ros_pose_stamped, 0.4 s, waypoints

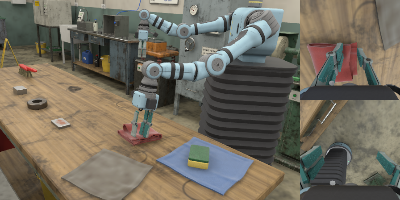R 553 -212 208, 0 0 -100, 0 -100 0, 120. L 513 462 49, 14 15 -98, 78 59 20, 34. Camera 462 1321 484, 2 -94 -34, -100 -4 5
right_pose: {position: {x: 0.5527, y: -0.2119, z: 0.2079}, orientation: {x: 1.000, y: 0.000, z: -0.001, w: 0.000}}
right_gripper: {position: 0.1200}
left_pose: {position: {x: 0.5128, y: 0.4622, z: 0.0488}, orientation: {x: 0.439, y: 0.893, z: 0.098, w: 0.029}}
left_gripper: {position: 0.0340}

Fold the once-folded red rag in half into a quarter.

right_pose: {position: {x: 0.5527, y: -0.2118, z: 0.2080}, orientation: {x: 1.000, y: 0.000, z: -0.001, w: 0.000}}
left_pose: {position: {x: 0.5122, y: 0.4665, z: 0.0809}, orientation: {x: 0.532, y: 0.838, z: 0.108, w: 0.062}}
